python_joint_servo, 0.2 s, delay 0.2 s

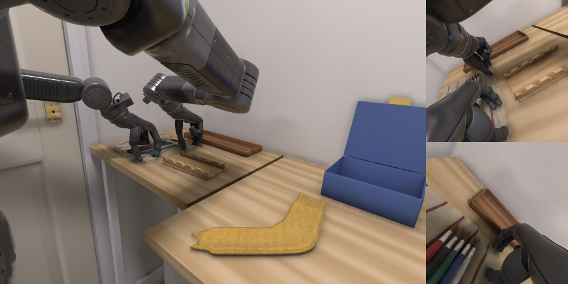R joints 58 43 -66 79 28 -92 85, 546 -389 16, -12 -12 -99, 57 -82 3, 38, tips 14 21 124, 24 73 125, 6 73 126, -10 41 65, -22 39 59. L joints 71 -10 -94 61 63 -42 31, 450 -249 16, -12 -13 -98, -63 78 -3, 38, tips 15 -20 124, 24 -73 126, 6 -73 125, -10 -41 66, -22 -39 59. Torso joints 327. Base. Camera -242 -285 273, 93 -22 -30, -22 -97 3
right.servo_j([1.016, 0.747, -1.153, 1.378, 0.486, -1.614, 1.476])
right.gripper.move(0.038)
right.move_thumb(0.014, 0.021, 0.124)
right.move_index(0.024, 0.073, 0.125)
right.move_middle(0.006, 0.073, 0.126)
right.move_ring(-0.010, 0.041, 0.065)
right.move_little(-0.022, 0.039, 0.059)
left.servo_j([1.240, -0.173, -1.635, 1.071, 1.101, -0.728, 0.534])
left.gripper.move(0.038)
left.move_thumb(0.015, -0.020, 0.124)
left.move_index(0.024, -0.073, 0.126)
left.move_middle(0.006, -0.073, 0.125)
left.move_ring(-0.010, -0.041, 0.066)
left.move_little(-0.022, -0.039, 0.059)
torso.move(0.327)
base.move(0.000, 0.000, 0.000)

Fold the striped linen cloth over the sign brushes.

right.servo_j([1.008, 0.745, -1.157, 1.384, 0.485, -1.617, 1.482])
right.gripper.move(0.026)
right.move_thumb(0.015, 0.026, 0.124)
right.move_index(0.024, 0.067, 0.125)
right.move_middle(0.006, 0.065, 0.126)
right.move_little(-0.021, 0.039, 0.059)
left.servo_j([1.232, -0.185, -1.635, 1.042, 1.108, -0.718, 0.516])
left.gripper.move(0.027)
left.move_thumb(0.015, -0.025, 0.124)
left.move_index(0.024, -0.065, 0.126)
left.move_middle(0.006, -0.067, 0.125)
left.move_ring(-0.010, -0.040, 0.066)
left.move_little(-0.021, -0.040, 0.058)
